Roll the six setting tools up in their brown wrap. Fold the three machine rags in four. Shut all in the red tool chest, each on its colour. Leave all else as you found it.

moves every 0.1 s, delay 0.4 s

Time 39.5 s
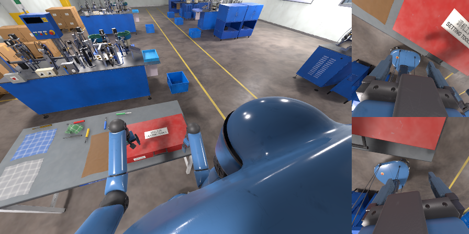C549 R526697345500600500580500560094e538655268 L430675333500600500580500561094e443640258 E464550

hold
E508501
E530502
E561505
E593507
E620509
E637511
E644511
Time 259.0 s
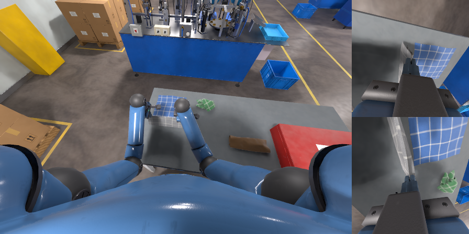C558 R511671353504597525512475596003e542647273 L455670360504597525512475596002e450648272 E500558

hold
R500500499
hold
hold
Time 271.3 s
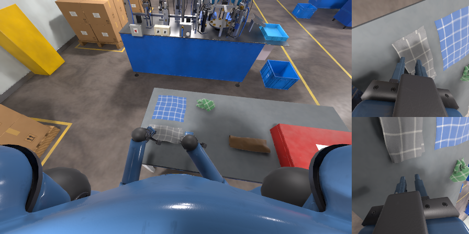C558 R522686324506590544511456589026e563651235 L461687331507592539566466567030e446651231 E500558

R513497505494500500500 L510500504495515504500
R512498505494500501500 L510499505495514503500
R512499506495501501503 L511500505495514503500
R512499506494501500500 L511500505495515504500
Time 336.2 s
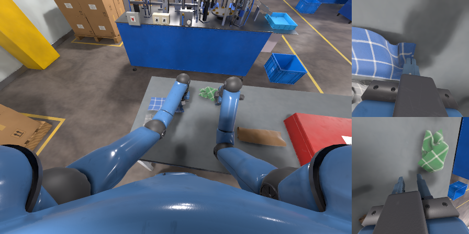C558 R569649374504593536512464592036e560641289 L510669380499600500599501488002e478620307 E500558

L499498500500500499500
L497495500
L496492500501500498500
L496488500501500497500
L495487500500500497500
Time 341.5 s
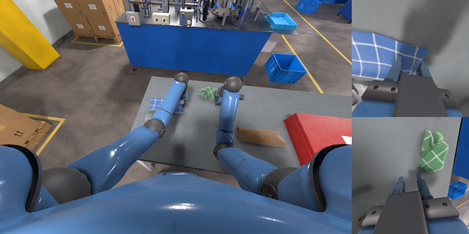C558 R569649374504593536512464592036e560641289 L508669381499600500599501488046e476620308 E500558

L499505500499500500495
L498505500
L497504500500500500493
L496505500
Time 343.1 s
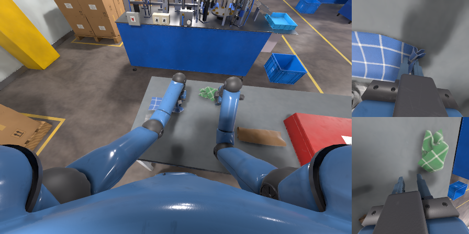C558 R569649374504593536512464592036e560641289 L505669382500600501599500488015e475621308 E500558

L496505499499500500500
L495505500
L496505500499500500497
L498505499500500500497
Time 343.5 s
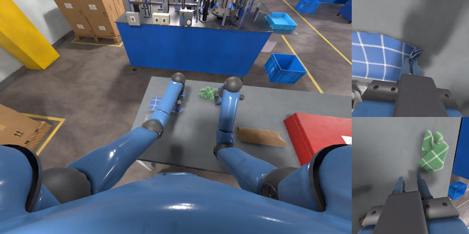C558 R569649374504593536512464592036e560641289 L504669382500600501599501488010e474621308 E500558

L498505499500500501497
L498505499499500501497
L498505499499500500497
L498505499500500500497
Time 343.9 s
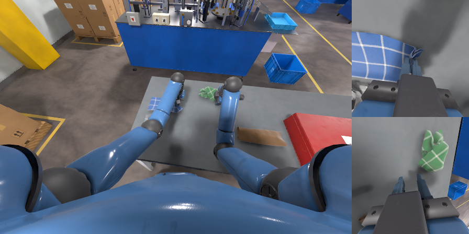C558 R569649374504593536512464592036e560641289 L503669382500600500599500488009e474621308 E500558

L498505499500500500497
hold
hold
L499498500
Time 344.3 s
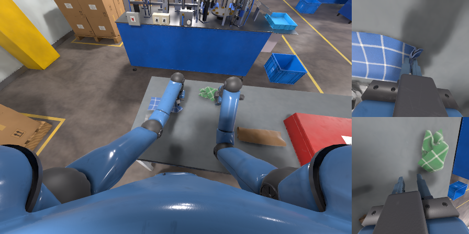C558 R569649374504593536512464592036e560641289 L503669382500600500599500488009e474621308 E500558

L498496499499500499500
L497492499499500498497
L496488499499500498500
L495486500499500497500
L495487500499500496500
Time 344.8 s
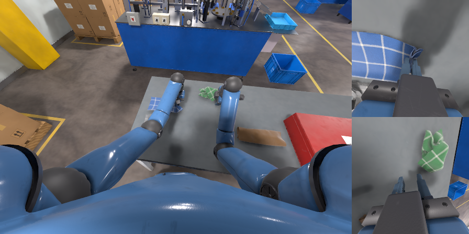C558 R569649374504593536512464592036e560641289 L503669382500600500599500488009e474621308 E500558

L494488501500500494497
L491489501500500493500
L490490501500500493500
L489491502500500493500
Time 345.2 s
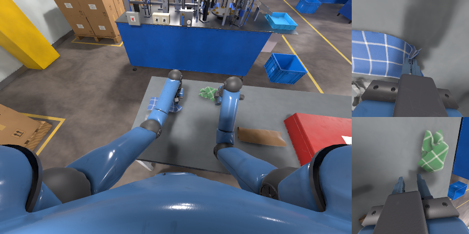C558 R569649374504593536512464592036e560641289 L501664382504600499599496488006e472621308 E500558

L488492502501500492500
L488494502501500491500
L489495501500500491500
L488494501500500492500
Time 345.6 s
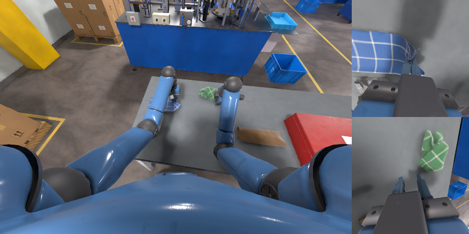C558 R569649374504593536512464592036e560641289 L498659382513599499598487488006e468623308 E500558

L487495501500500492500
L488496502499500491500
L489496502499500491500
L489497502499500492500
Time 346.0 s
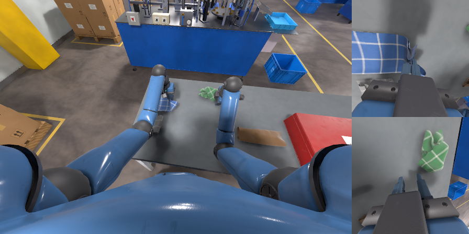C558 R569649374504593536512464592036e560641289 L493656383526597500596474488006e462625308 E500558

L488500501499501492500
L488502500499501492500
L488503501499501492500
L488504502499501491500
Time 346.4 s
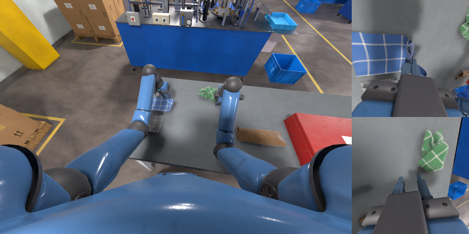C558 R569649374504593536512464592036e560641289 L487654384538592499592462488006e456625308 E500558

L488504502499500491500
L488504502500500492500
L488505501500500492500
L488506500500500492500
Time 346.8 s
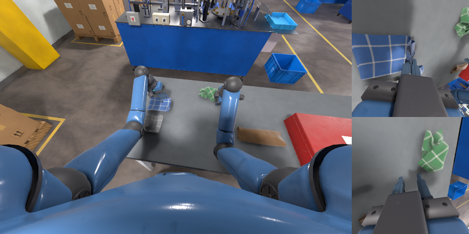C558 R569649374504593536512464592036e560641289 L482655384549587497586451487006e450626308 E500558

L489508500500501493500
L490509500500501493500
L490508501500500493500
L490508501500500493500
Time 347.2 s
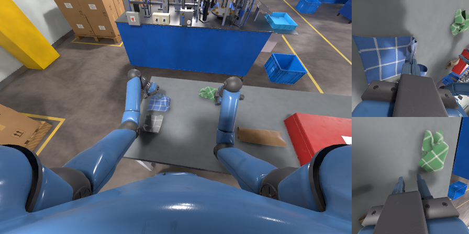C558 R569649374504593536512464592036e560641289 L477657385561579497579440487006e445626308 E500558

L491507501500501493500
L492506501500500494500
L494504501500500495500
L496503500500500497500
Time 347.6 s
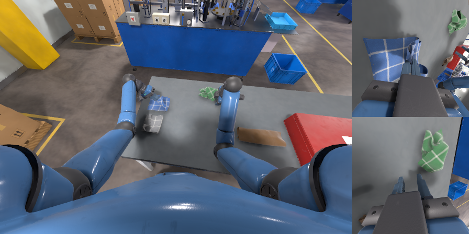C558 R569649374504593536512464592036e560641289 L472661385569572496571431487006e441626308 E500558

L498502500
hold
hold
L500499500499501499500
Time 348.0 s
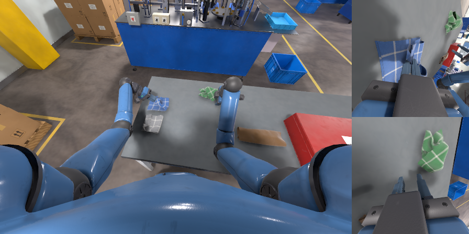C558 R569649374504593536512464592036e560641289 L468664386576565496564424486006e437624309 E500558

L500499500499501499500
hold
hold
hold
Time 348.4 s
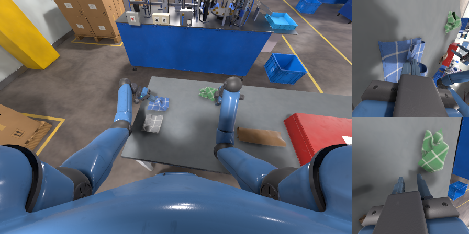C558 R569649374504593536512464592036e560641289 L468664386576565496564424486006e437624309 E500558

L500500499500500500526
hold
L500500500
hold
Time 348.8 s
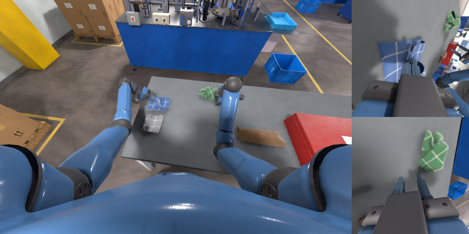C558 R569649374504593536512464592036e560641289 L468664386577564495563423486006e437623310 E500558

hold
hold
hold
hold
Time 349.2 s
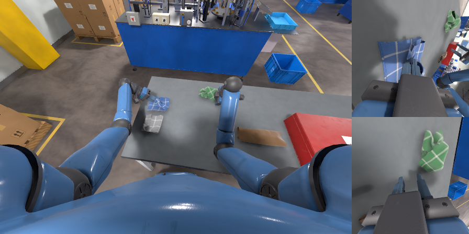C558 R569649374504593536512464592036e560641289 L468664386577564495563423486009e437623310 E500558

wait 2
L495495500500500501505
L489489501500500501503
L485483502
L483481502500500500504
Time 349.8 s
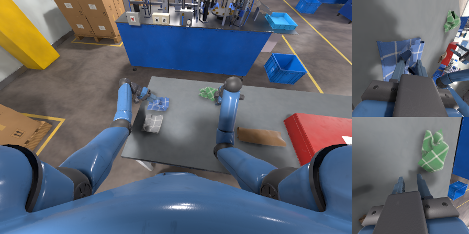C558 R569649374504593536512464592036e560641289 L468664386577564495563423486031e437623310 E500558

L485482501501499501500
L489484500502498502500
L491488500503496506500
L492491500504495509500
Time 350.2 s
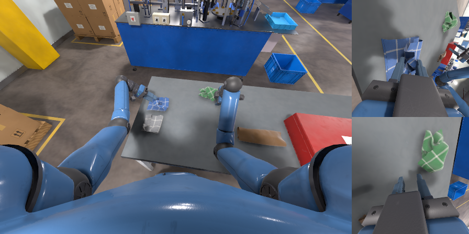C558 R569649374504593536512464592036e560641289 L463658386576564495563424486034e435622310 E500558

L493491499505494510500
L493491500505493511500
L493493500505493511500
L494493500505494511500
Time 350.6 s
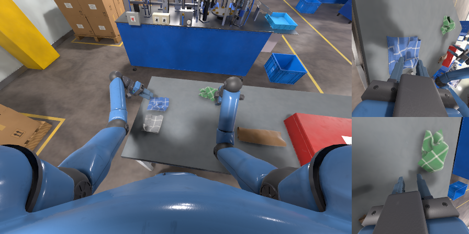C558 R569649374504593536512464592036e560641289 L458652387572570501569429486036e433623309 E500558

L496495500504494510500
L497497499504495509500
L498498499503496507500
L498499500502497505500
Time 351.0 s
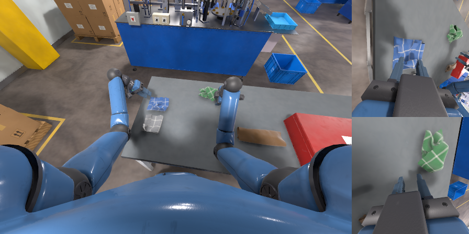C558 R569649374504593536512464592036e560641289 L454649386558580513581443489036e435628305 E500558

L499500500
L500500500501500501500
hold
L500499499500500500500
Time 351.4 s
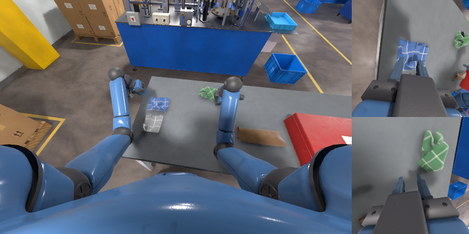C558 R569649374504593536512464592036e560641289 L453647386547586522588454493036e438631302 E500558

L501499499
L505500498500499503500
L510501495499499506500
L514503493499498509500
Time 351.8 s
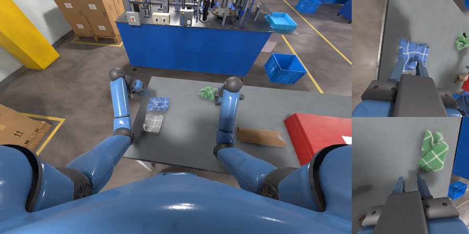C558 R569649374504593536512464592036e560641289 L453647386545586523589455493036e438631301 E500558

L517505493500498512503
L517506493500498512500
L515506494500497512500
L512507495500497512496
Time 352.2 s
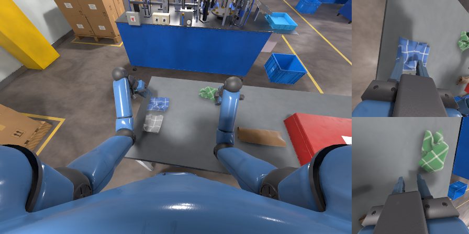C558 R569649374504593536511464592036e560641289 L456648385539589523592461495036e441632301 E500558

L510509496500498511500
L509510497498498510500
L509512498497497508500
L508515498495497506500
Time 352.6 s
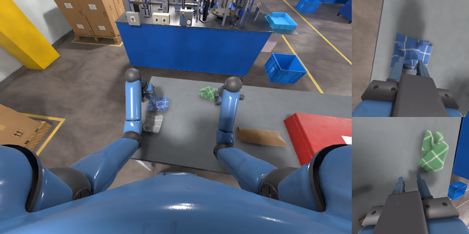C558 R569649374504593536512464592036e560641289 L463651382521595524598479499039e448634299 E500558

L505517498493497505500
L502516498494498503500
L501515498496500501500
L500511499498500500500
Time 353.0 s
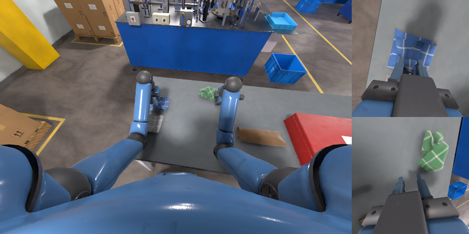C558 R569649374504593536512464592036e560641289 L467656381507598521600493503035e454635298 E500558

L500508499499500500500
L500504499
hold
L500500500
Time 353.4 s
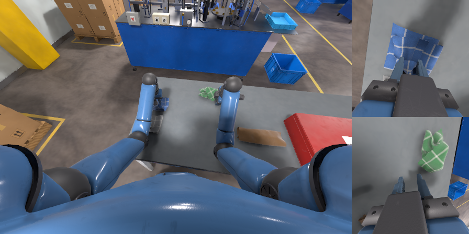C558 R569649374504593536512464592036e560641289 L468663380502599513600497505035e456634299 E500558

hold
L500500500500500500495
hold
L500499500
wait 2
L500500500499500501495
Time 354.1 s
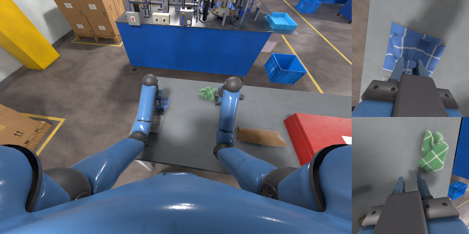C558 R569649374504593536512464592036e560641289 L468665380502599512600497505035e456634298 E500558

hold
L500500500500500500495
hold
L500500500500500500495
